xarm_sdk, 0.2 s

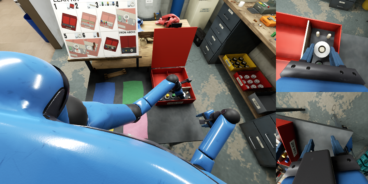R 464 -257 78, 13 16 -98, -63 -75 -21, 59. L 606 -87 73, 27 -47 -84, -87 -50 0, 51. Base. Head 26 60. Camera 90 29 825, 45 22 -87, 44 -90 0
right.set_servo_cartesian([463.8, -257.1, 78.2, -168.2, 0.2, -40.3])
right.set_gripper_position(530)
left.set_servo_cartesian([606.3, -86.6, 72.7, -179.8, -32.8, -60.4])
left.set_gripper_position(459)
base.move(0.0, 0.0, 0.0)
head.move(25.9, 60.1)

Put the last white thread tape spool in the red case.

right.set_servo_cartesian([463.7, -257.0, 78.3, -168.2, 0.2, -40.3])
left.set_servo_cartesian([605.9, -87.1, 67.5, -179.8, -32.8, -60.4])
left.set_gripper_position(358)
base.move(-0.1, 0.0, 0.0)
head.move(25.7, 60.2)
